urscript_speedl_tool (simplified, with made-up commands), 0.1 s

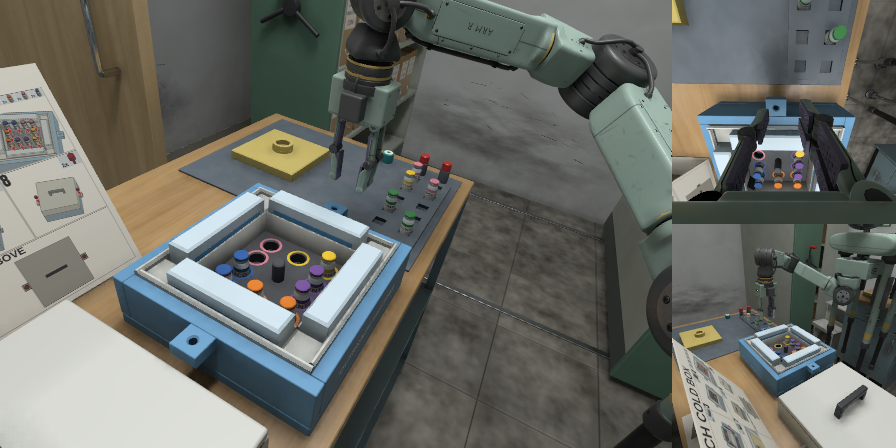R 64 306 563, 0 100 0, 88 0 -47, 38. Base. Camera 1260, 8 58 81, 99 -13 0

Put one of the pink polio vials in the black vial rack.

speedl(in_tool([0.257, 0.084, 0.041, 0.00, 0.00, 0.00]), a=5)
rq_move(174)
set_base([0.000, 0.000, 0.00])
